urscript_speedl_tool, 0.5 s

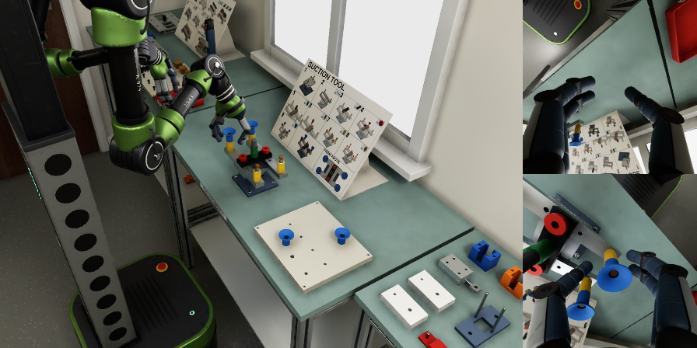R -101 832 1202, -6 100 6, -96 -7 27, 49, tips 0 -33 145, 12 31 147, -12 34 147. L -301 782 1388, 24 96 10, 16 -14 98, 42, tips 0 30 145, 12 -29 146, -12 -29 146. Base. Camera 970, 0 63 78, 100 1 0

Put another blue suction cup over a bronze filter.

speedl(in_tool([-0.002, 0.008, -0.101, 0.02, -0.06, 0.05]), a=5) # right
rq_move(151) # right
set_thumb([0.000, 0.000, 0.000]) # right
set_index([0.000, 0.000, 0.000]) # right
set_middle([0.000, 0.000, 0.000]) # right
speedl(in_tool([0.000, 0.000, 0.000, 0.00, 0.00, 0.00]), a=5) # left
rq_move(170) # left
set_thumb([0.000, 0.000, 0.000]) # left
set_index([0.000, 0.000, 0.000]) # left
set_middle([0.000, 0.000, 0.000]) # left
set_base([0.000, 0.000, 0.000])
